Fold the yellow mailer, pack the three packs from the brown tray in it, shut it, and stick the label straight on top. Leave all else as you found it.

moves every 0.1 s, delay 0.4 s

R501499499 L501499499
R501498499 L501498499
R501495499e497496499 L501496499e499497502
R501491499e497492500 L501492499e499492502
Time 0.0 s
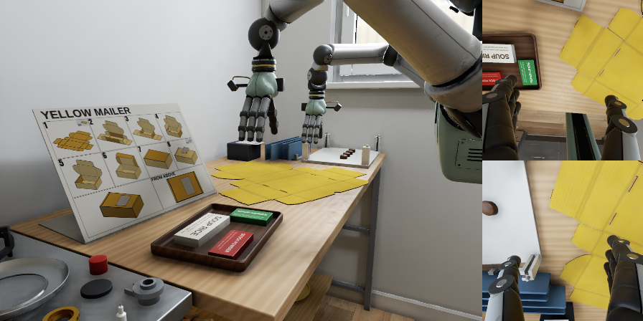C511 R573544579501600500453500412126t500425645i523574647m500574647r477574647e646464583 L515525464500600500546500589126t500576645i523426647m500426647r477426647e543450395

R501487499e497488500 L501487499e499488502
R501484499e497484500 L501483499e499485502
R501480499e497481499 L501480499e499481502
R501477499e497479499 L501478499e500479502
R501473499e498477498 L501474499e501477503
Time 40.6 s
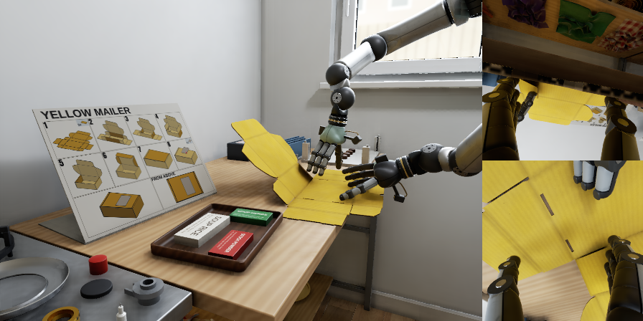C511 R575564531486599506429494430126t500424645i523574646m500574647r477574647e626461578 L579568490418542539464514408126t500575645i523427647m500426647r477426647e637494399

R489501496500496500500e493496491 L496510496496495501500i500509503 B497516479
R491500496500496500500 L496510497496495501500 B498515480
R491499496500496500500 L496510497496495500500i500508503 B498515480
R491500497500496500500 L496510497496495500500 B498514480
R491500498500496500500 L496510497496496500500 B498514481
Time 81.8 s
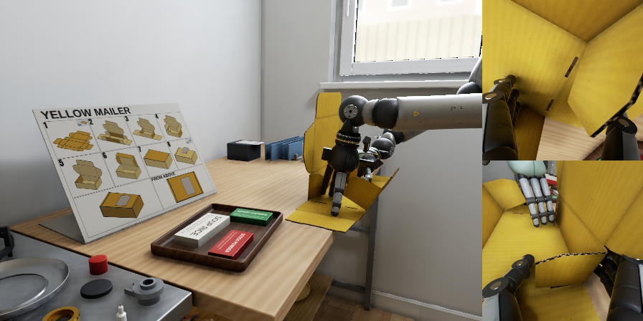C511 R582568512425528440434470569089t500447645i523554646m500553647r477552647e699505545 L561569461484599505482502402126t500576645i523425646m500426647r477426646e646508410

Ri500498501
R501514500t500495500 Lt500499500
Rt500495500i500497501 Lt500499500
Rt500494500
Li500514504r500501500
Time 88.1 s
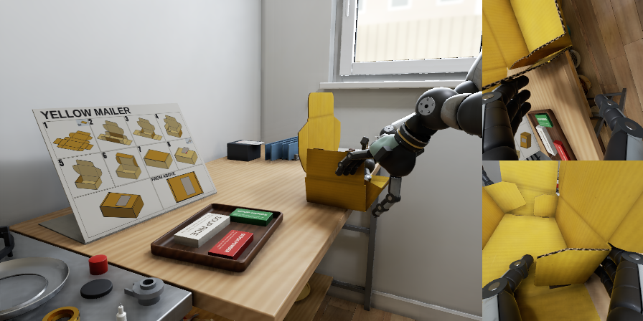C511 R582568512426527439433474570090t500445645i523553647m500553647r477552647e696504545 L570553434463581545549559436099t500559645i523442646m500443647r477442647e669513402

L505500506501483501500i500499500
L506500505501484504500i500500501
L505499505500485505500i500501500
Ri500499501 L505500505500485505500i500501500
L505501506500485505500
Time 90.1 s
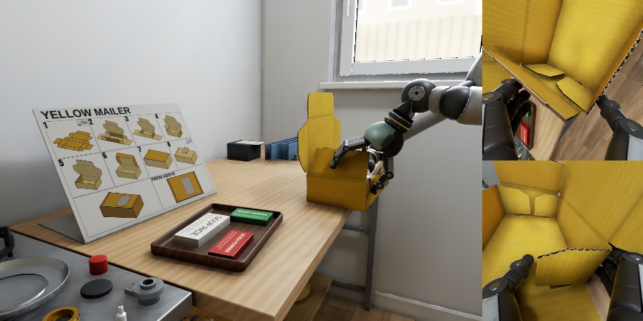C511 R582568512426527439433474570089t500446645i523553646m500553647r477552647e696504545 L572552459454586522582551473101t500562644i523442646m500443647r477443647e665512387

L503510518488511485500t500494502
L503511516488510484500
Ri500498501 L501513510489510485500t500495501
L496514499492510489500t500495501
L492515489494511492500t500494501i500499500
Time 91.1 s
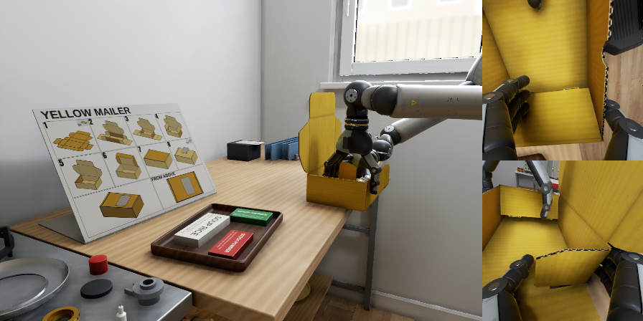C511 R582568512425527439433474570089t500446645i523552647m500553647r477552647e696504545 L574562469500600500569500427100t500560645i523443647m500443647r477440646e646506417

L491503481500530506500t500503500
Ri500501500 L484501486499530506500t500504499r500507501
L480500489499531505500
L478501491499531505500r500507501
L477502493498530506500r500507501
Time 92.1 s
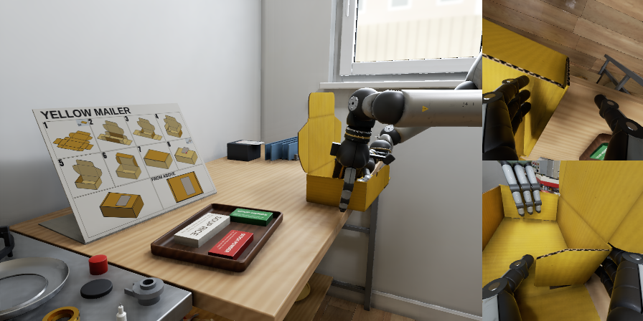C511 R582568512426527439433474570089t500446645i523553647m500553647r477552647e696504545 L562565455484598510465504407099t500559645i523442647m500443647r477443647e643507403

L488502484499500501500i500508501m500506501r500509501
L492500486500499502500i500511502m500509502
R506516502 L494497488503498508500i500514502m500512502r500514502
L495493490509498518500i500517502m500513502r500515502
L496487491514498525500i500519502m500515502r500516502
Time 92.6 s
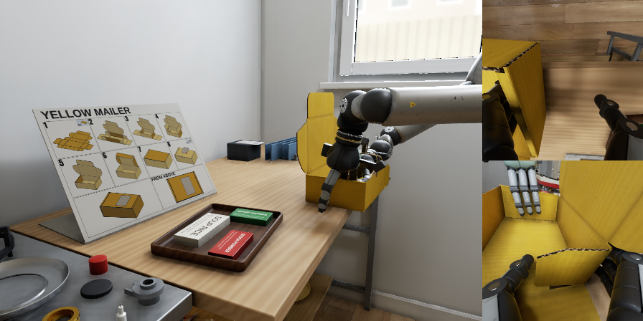C511 R581568511425526439434474570090t500446645i523553647m500553647r477552647e696504544 L556566452483598513444502417106t500559645i523433645m500435645r477437645e636505400

L496483492517499527500i500520503m500516503r500516502e532498431
L495482492518499527500i500520502m500515502e533495445
L495481493519499528500i500520502m500514502r500512501e534495457
R507517504 L495482492515499524500i500520502r500509500
Rt500491499 L495489493507499514500i500519502r500505500
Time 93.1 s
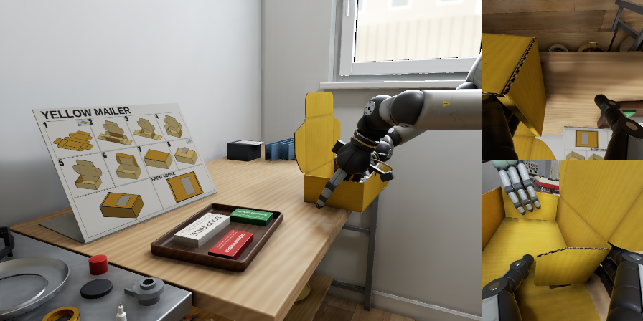C511 R581568510424525440435474571089t500446645i523553647m500553647r477552647e696505544 L556561452454583531445500417102t500559645i523436645m500439646r477443647e648507375

Lr500496500
Li500518502m500507500r500491499
Ri500499500 Li500518502m500506500r500490499
L494501494i500518502m500505500
L494506493i500519502m500504500
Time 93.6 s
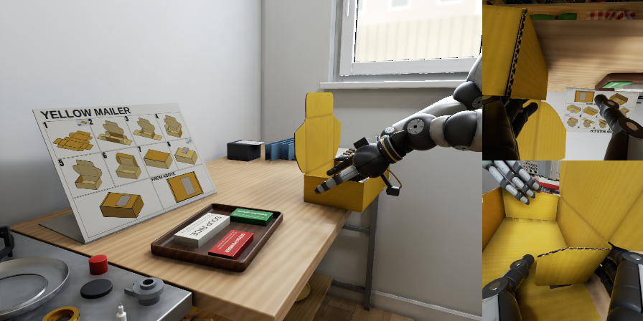C511 R581569510424525440435474571089t500446645i523553647m500553647r477552647e696505544 L555555451432558545444500417096t500559645i523441646m500446647r477453647e659505364

L494511493m500503500
L493515493
L493519492i500520502m500503500
Rt500490498 L494520491m500503501
L494520490497498501500i500522502
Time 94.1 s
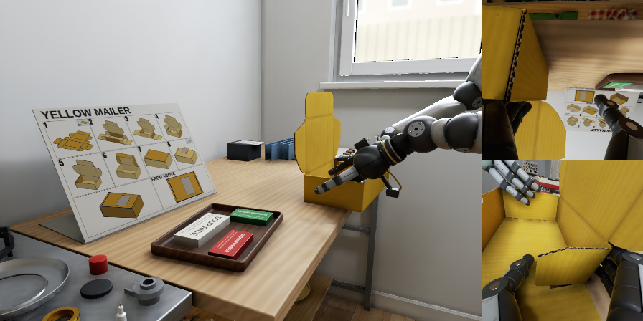C511 R581569510424525440435474571089t500446645i523553647m500553647r477552647e696505544 L555556451432557547444502417096t500559645i523441646m500445647r477443646e659505364

R506518504 Li500523502
Li500524503m500504501
Ri500498500
Li500525503
L494517491i500526503
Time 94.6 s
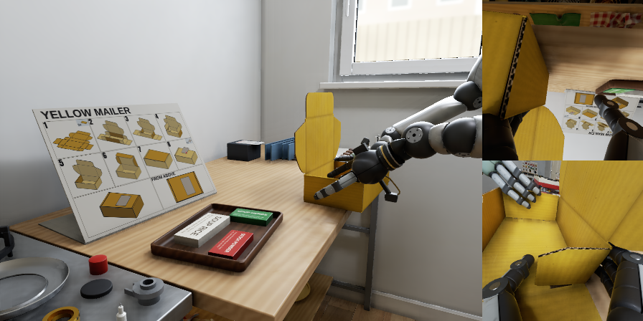C511 R581568510424525440435473571089t500447645i523553646m500553647r477552647e695505543 L555558451433558547445505416098t500559645i523439646m500443647r477443646e658506365

Li500527503
Rt500489498
Li500528502
L494513491
L495504492i500529502
L495495492
L495487493i500529502
Ri500500501 L495484493i500529501m500503500
Ri500501500 L495488493
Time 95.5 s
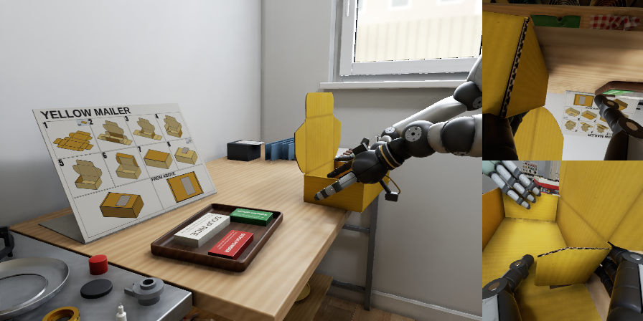C511 R581569510424525440435474571090t500446645i523553646m500553647r477552647e695505543 L555558452434559546446505416098t500559645i523440646m500443647r477443646e658506365

R508517504t500491499 Li500527500m500498499
Lm500497499
Lm500497500
Li500499498m500492500r500509500
Li500498497
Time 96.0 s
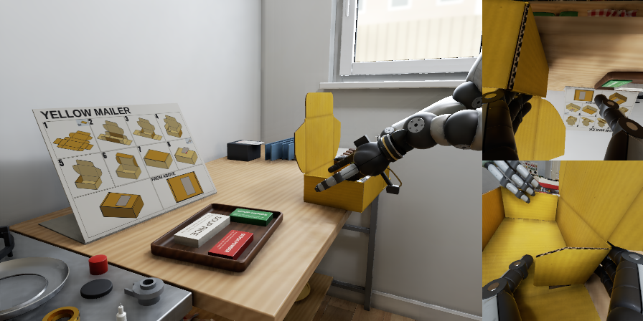C511 R581569510424525440435474571090t500445644i523553647m500553647r477552647e696505544 L555554451432558545445501416095t500559645i523443648m500446647r477443646e659505363

Li500499497m500493500r500508500
R508517503t500491499 Li500506499
Li500514502m500497500
Rt500491499 L499500498i500517503
hold
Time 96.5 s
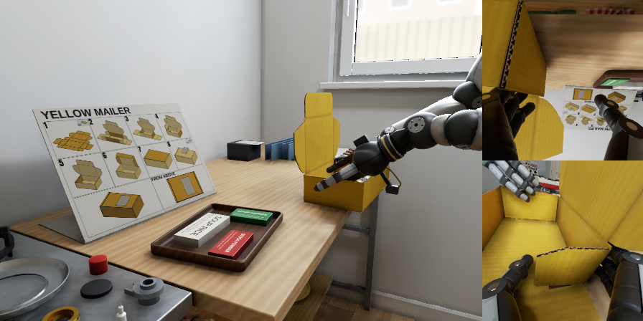C511 R581569510424525440435474571090t500445645i523553646m500553647r477552647e696505544 L554553450431557545446501416104t500559645i523435644m500437647r477451646e659505363

Rt500491499
hold
hold
L497506497
Ri500499501 L497511496
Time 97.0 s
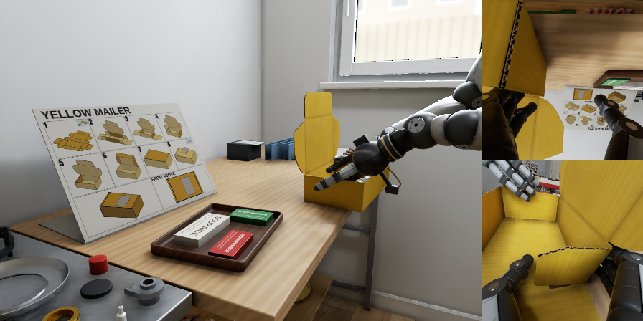C511 R581569510424525440435474571090t500446645i523553646m500553647r477552647e696505544 L554553451431557545445501416107t500559645i523439645m500434647r477452646e659505363

L498515495
L498518495
Ri500498500 L497520495
L497520494
Ri500497500 L497520493r500501501
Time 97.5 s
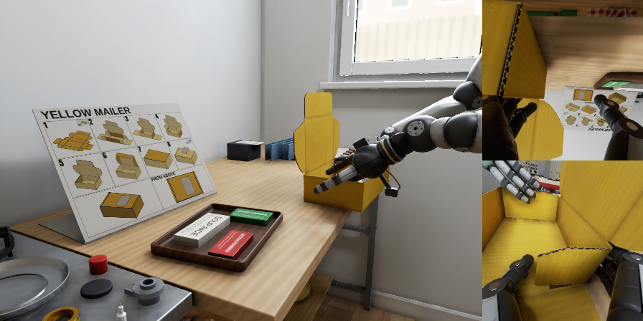C511 R581569510424525440435474571089t500446645i523554647m500553647r477552647e696505544 L554556451432557546445502416107t500559645i523437644m500434647r477452646e658505364

Rt500491499 Lr500502502
R506518504t500490499 Lr500503503
R506519504 Lr500505504
Lr500506504
hold
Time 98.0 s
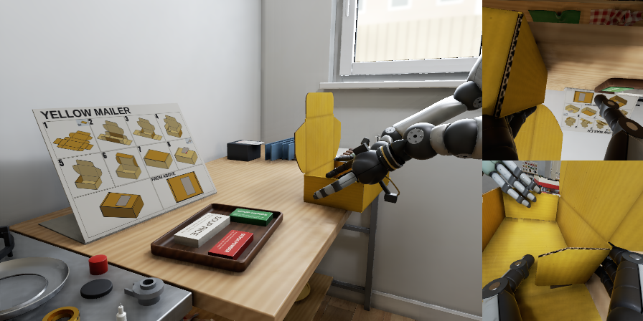C511 R581568510424525440435473571089t500447645i523553647m500553647r477552647e695505543 L554558451432556548445505416107t500559645i523437644m500434647r477451646e658506364

Ri500497500
hold
Rt500489499 L497519494492500500500
L497520493491500497500
L497521493489499495500
L496521492488499493500
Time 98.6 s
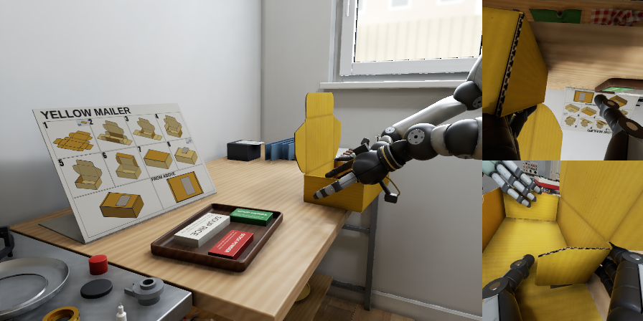C511 R581569510424525440435474571089t500447645i523553647m500553647r477552647e695505543 L554557451432555548445506417107t500559645i523437644m500434647r477452648e658506364

Rt500489498 L496518491489500494500r500500498
Ri500499500 L496517490r500498497
L496518490494499501500
R507518504 L497519490
L497520491r500501499
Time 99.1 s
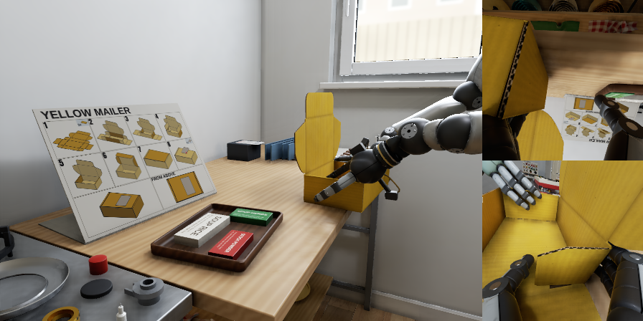C511 R581569510424525440435474571089t500446645i523552646m500553647r477552647e695505544 L555560451439565544445505417107t500559645i523437644m500434647r477445649e654506366

L497521491r500501499
Rt500489498i500500501 L497521491
L497522491
hold
hold
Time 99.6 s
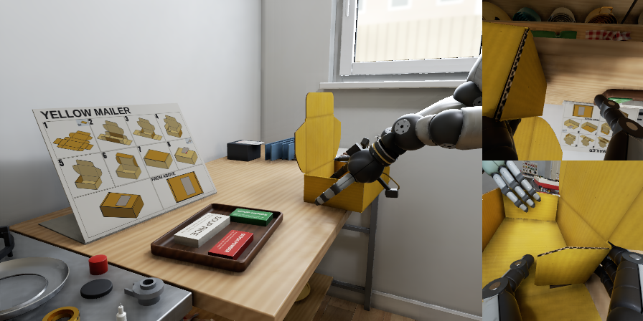C511 R581568510424525440435474571089t500446645i523552646m500553647r477552647e695505543 L555561451441569542446505416107t500559645i523434643m500434647r477441645e654506367

hold
Ri500500499 L495511492
L495502492497502505500
L495493494
Rt500489498 L496485494498502505500
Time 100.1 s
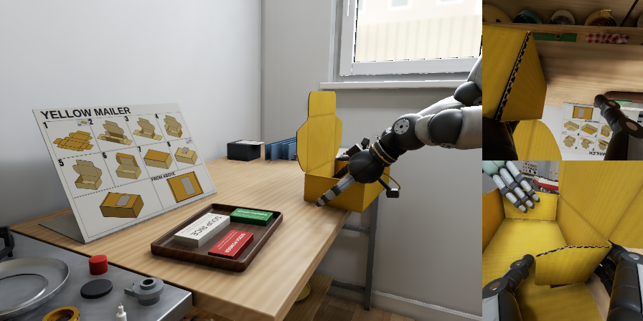C511 R581568510424525440435473571089t500447645i523553647m500553647r477552647e695505543 L556562451442570541446505416108t500559645i523434643m500434647r477440645e654506367

R508517504t500489498 L497478494499502504500r500501499
R508516503 L497478496499502502500r500500499
L500506501500500500500
Rt500490498
Ri500500501
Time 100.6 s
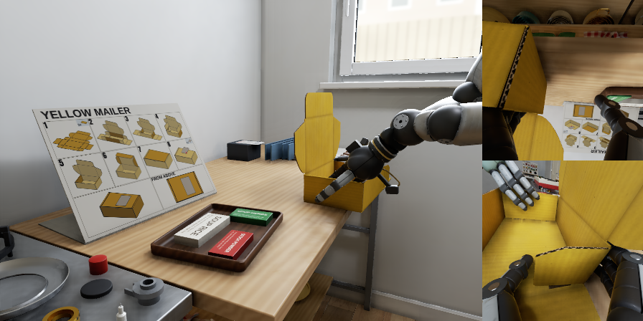C511 R581569510424525440435475571090t500445645i523553646m500553647r477552647e696505544 L555557450441570540445501417108t500559645i523435644m500434647r477442645e653505365

hold
L498502496499499500500
L498499496
L496489495498500502500
Ri500498500 L494483495497500503500
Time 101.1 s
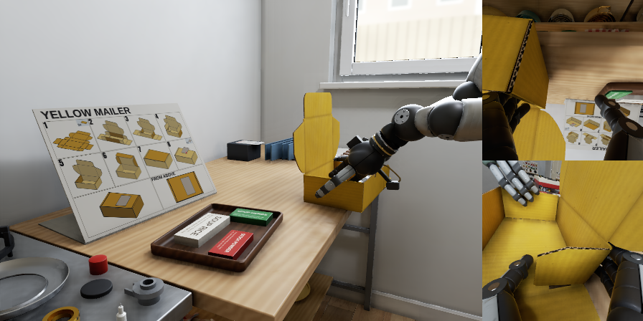C511 R581569510424525440435474571090t500445644i523554647m500553647r477552647e696505544 L556557451442570541444502417108t500559645i523440645m500434647r477442644e653505365

Rt500491499 L495487495
hold
L497499497
hold
Ri500498500 Li500510502r500509503
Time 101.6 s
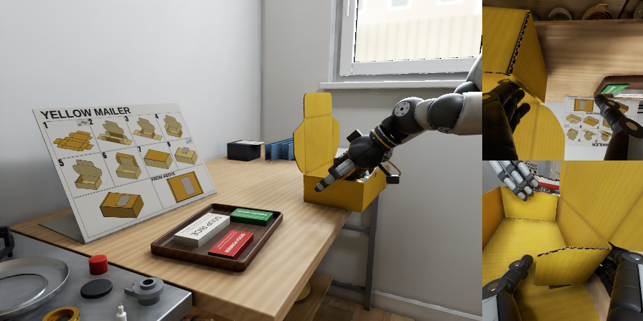C511 R581569510424525440435474571090t500445644i523553647m500553647r477552647e696505544 L555552450441570540444500417108t500559645i523439645m500434647r477442644e652504364

Rt500492499 Li500513502
hold
Li500514502
hold
hold
Ri500499500
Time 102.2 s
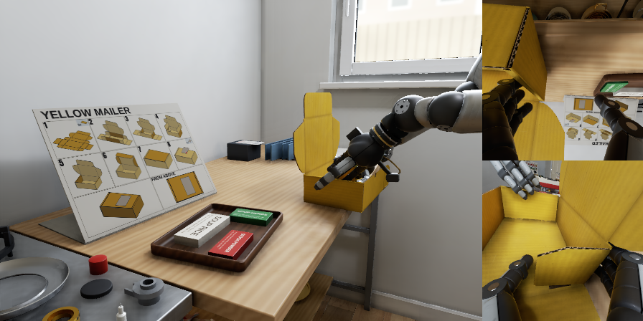C511 R581569510424525440435474571090t500445644i523553647m500553647r477552647e696505544 L555552450441570540444500417108t500559645i523439645m500434647r477449646e652504364

Rt500493500
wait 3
L496505496
L496511494
Rt500492499 L496515494
L496519495
L497521495
R507517504 L497521493
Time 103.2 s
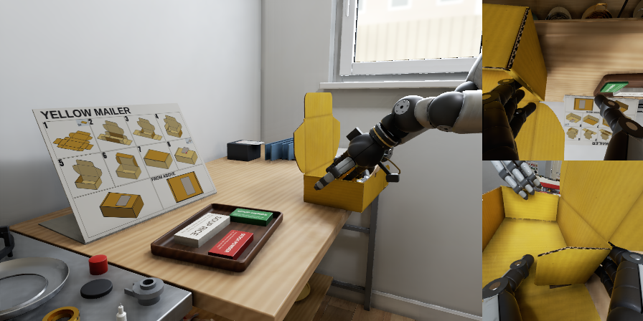C511 R581569510425526440434474571089t500446645i523553646m500553647r477552647e696505544 L554553450441570540444500417107t500559645i523439645m500434647r477451647e652504364

L497521493r500501501
Rt500491498 Lr500502502
R506518504 Lr500504503
R506519504 Lr500506503
Lr500508504
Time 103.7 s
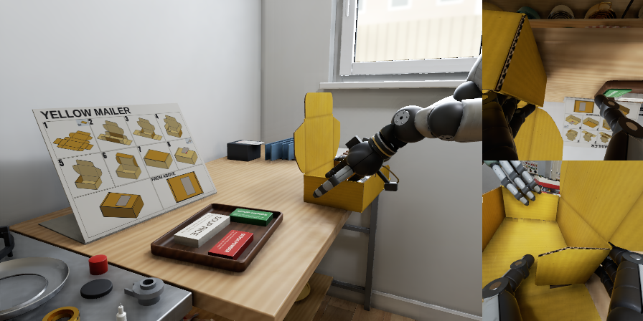C511 R581568510424525440435473571089t500447645i523553646m500553647r477552647e695505543 L554557450440568543444504417107t500559645i523435644m500434647r477449646e652504365

Rt500490499i500497501
hold
hold
L497520494
Rt500490498 L497522493
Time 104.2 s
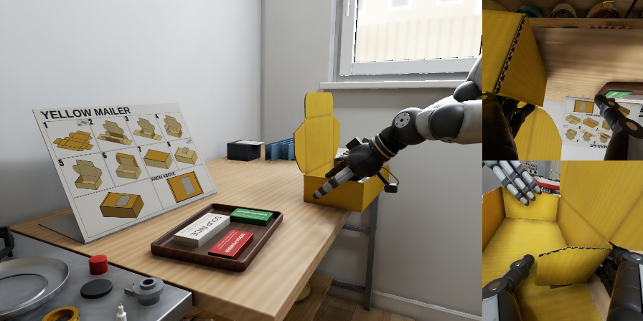C511 R581569510424525440435474571088t500447645i523554646m500553647r477552647e695505543 L554557450441567544444505417107t500559645i523435644m500434647r477449647e653504365

L497524493
Rt500489498i500496500
L497525493
hold
Lr500501499
L497525493r500502498
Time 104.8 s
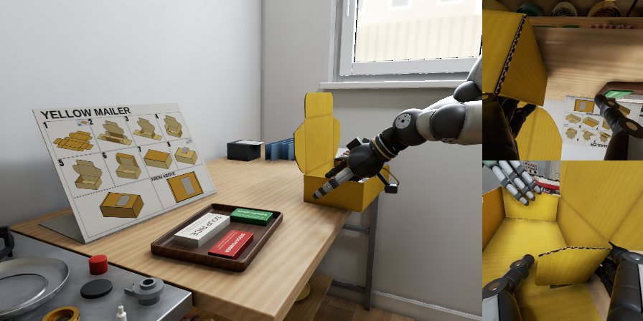C511 R581569510424525440435474571089t500447645i523554647m500553647r477552647e695505543 L554557450440566545444506418107t500559645i523435644m500434647r477450647e653504364

L497526494r500502498
Lr500505500
Lr500510503
hold
L494513491
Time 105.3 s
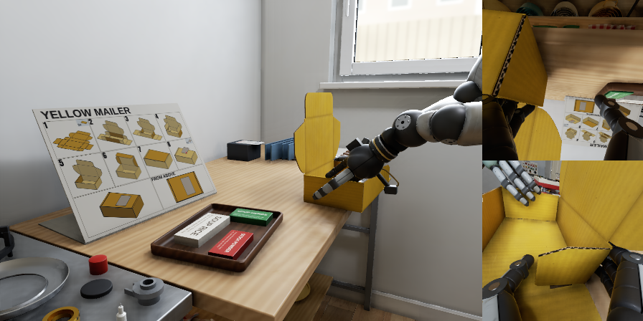C511 R581569510424525440435474571089t500446645i523553646m500553647r477552647e695505543 L554558451440566545444506417107t500559645i523435644m500434647r477448644e653505365

Rt500489499
hold
Ri500498501 L497509494497499502500t500499500i500507503m500503500r500504501
L501502500498499501500t500498500m500505500
L503500506496499497500
Ri500499500 L504503509490500489500i500505502m500504500r500503501
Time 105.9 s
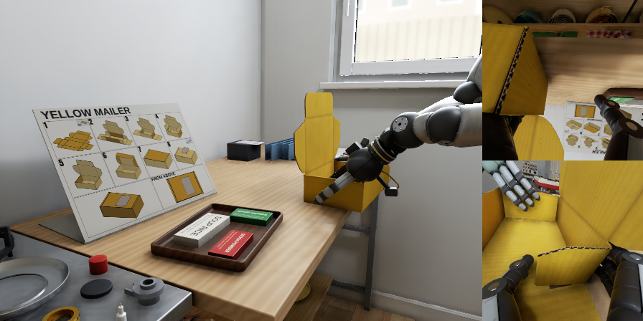C511 R581569510424525440435474571090t500446645i523552646m500553647r477552647e695505543 L555560451442570543444504417107t500559645i523434644m500434647r477444645e652505366

R507517503t500490499 L504505510486500484500m500504500
L504507509485500483500m500505500
L505507509485500482500t500498500i500501500m500505500
R508517503i500501500 L504507509485500481500t500497500m500505500
L504507509485500481500m500505500
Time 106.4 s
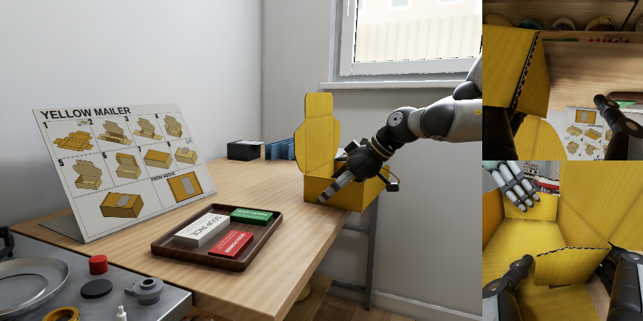C511 R581569510425525440434474571090t500446645i523552647m500553647r477552647e695505544 L557561453451580536445504417100t500558645i523438646m500440647r477447646e647506373

L505507510485500481500t500497500m500499500
L505506509488500485500m500499500
L503503505494500492500t500498500
Lt500498500
Rt500491499 Lt500498500
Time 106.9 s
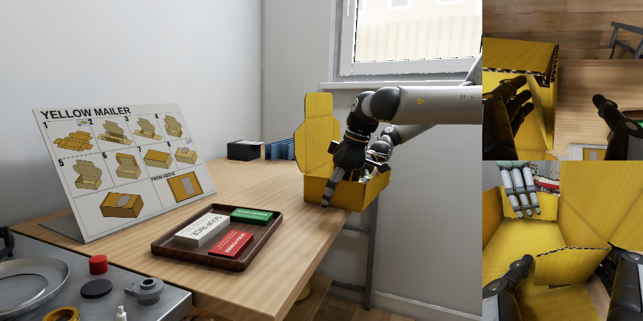C511 R581569510425526440434474571090t500446645i523553647m500553647r477552647e696505544 L560566458482598512445500416092t500555645i523439646m500446646r477447646e635504403

Rt500491498 Lt500498500
Rt500491498
hold
Lt500499500
hold
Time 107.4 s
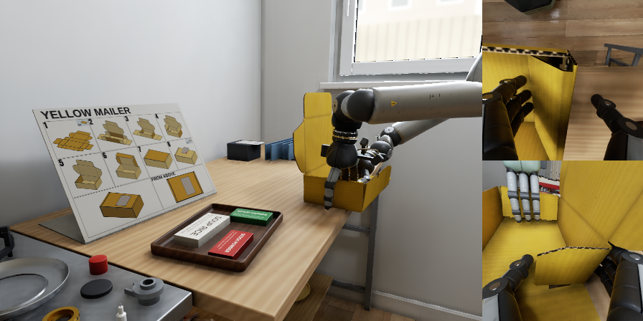C511 R581569510424526440434474571090t500446645i523553647m500553647r477552647e696505544 L561567459492600504445499417091t500553645i523439646m500444647r477446646e632502408

Lt500503500i500501500m500501500
Lt500498501i500504501m500503501r500504501
hold
Rt500491499
Ri500499500 Lt500498500m500502500r500503500
Ri500499499
hold
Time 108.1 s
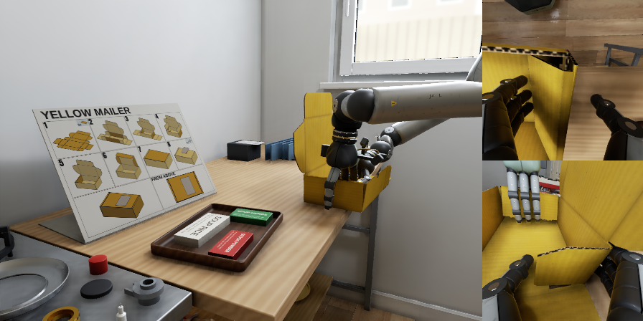C511 R581569510424525440435474571090t500446645i523553647m500553647r477552647e696505544 L561567459492600504445499417088t500551645i523442647m500446647r477448647e632502408

Lt500499500i500501500m500502500
Lt500499500i500502500r500503500
Rt500492499 Lm500502500
Ri500499501 L500499501t500498500m500502500r500503500
Li500501500m500503500r500503500
Lt500498500i500501500r500503500
Li500502500r500503500
Ri500499500 Lr500503500
Lt500498500m500503500r500503500
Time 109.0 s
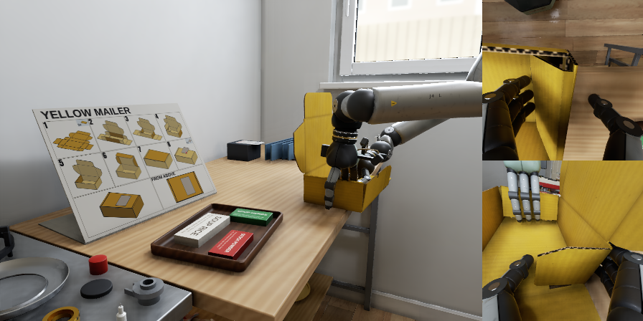C511 R581569510425525440434474571090t500446645i523553646m500553647r477552647e696505544 L561567460492600504445499417083t500549645i523444647m500448647r477450647e632502408

Li500501500r500503500
Li500501500r500503500
Li500502500r500503500
Ri500499501 Lt500499500m500503500r500503500
Lt500498500r500503500
Li500501500r500503500
Li500501500m500503500r500503500
Lr500503500
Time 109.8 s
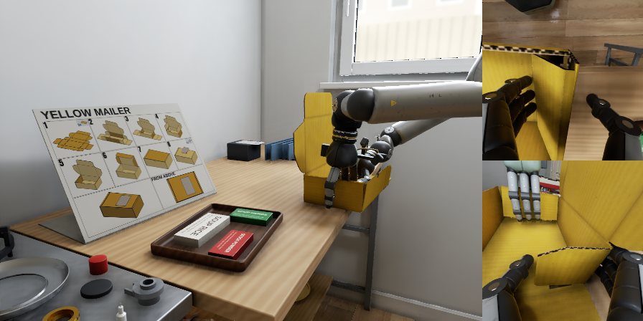C511 R581569510424525440435474571090t500446645i523553646m500553647r477552647e696505544 L561567460492600504445499417078t500546645i523447647m500450647r477452647e632502408

Ri500498500 Lt500498500i500502500r500504500
Lm500503500
hold
Lt500497500i500503500m500504500r500505500
Lt500497500i500503500m500504500r500505500
Lt500497500i500503500m500504500r500505500
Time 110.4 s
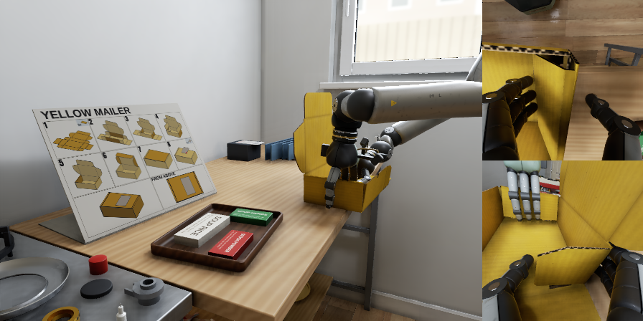C511 R581569510424525440435474571090t500446645i523553647m500553647r477552647e696505544 L561567460492600504445499417074t500544645i523449647m500452647r477454646e632502408

Lt500496500i500503500m500505500r500505500
Li500503500r500505500
Ri500498500 Lt500496500i500504500m500505500r500506500
Lt500496499i500504500m500505500r500506500
Lt500496499m500505499r500506499
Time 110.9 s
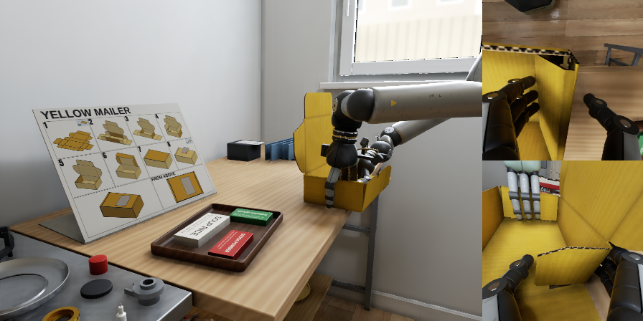C511 R581569510424525440435474571090t500446645i523553647m500553647r477552647e696505544 L561567460492600504445499417068t500541645i523452647m500455647r477457647e632502408

Rt500492500 Lt500496499i500504499m500505499r500506499
Ri500499500 Lt500496500m500505500r500506500
Lt500496500i500504500m500505500r500506500
Rt500492499 L500500500t500496500i500503500m500505500r500506500
Lt500496500i500504500m500505500r500506500
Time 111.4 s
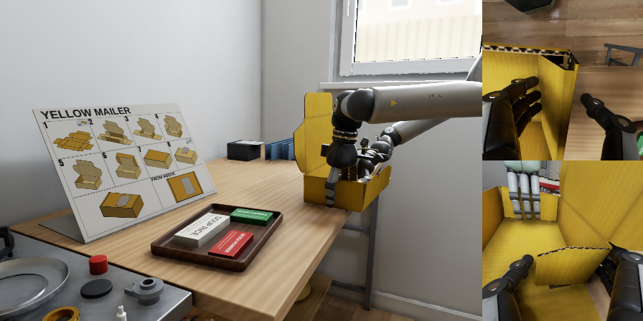C511 R581569510424525440435474571090t500446645i523552647m500553647r477552647e696505544 L561567460492600504445499417058t500536645i523457647m500460646r477462646e632502408

Lm500505500r500506500
Lt500497500i500503500m500505500r500506500
Lt500497499i500503500m500505499r500506499
Ri500499500 Lt500496499i500504500m500505499r500506499
Lt500495499i500504500m500505500r500507499
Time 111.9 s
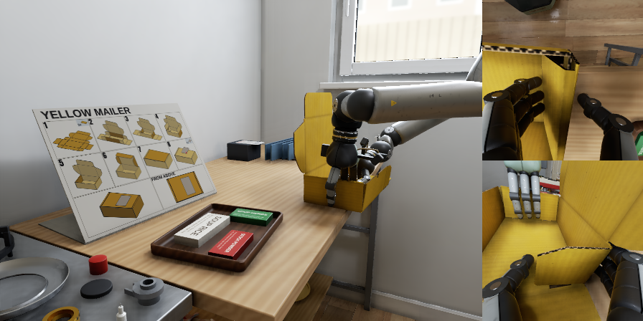C511 R581569510425525439434474571089t500446645i523553647m500553647r477552647e696505544 L562567460492600504445499417048t500531644i523462646m500465647r477466647e632502408

Rt500491498 Lt500494499i500504500m500505500r500507499
Lt500494499i500504500m500506500r500507499
Lt500494499i500505499m500506499r500508499
Lt500494499i500505499m500507499r500508499
Lt500493499i500505500m500507499r500509499
